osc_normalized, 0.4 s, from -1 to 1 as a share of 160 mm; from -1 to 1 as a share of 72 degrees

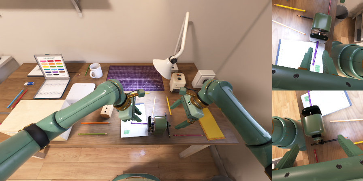R 387 -188 137, -7 50 -86, 100 -2 -9, 101. L 381 -12 147, -2 -50 -87, -100 4 0, 26. Base. Head 0 50. Camera 141 1 625, 64 0 -77, 0 -100 0

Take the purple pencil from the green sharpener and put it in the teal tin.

[-0.019, 0.381, 0.076, -0.251, 0.091, 0.034, -0.90, 0.010, 0.064, -0.209, -0.004, -0.001, 0.001, 0.53, 0.000, 0.000, 0.000, 0.000, 0.000]
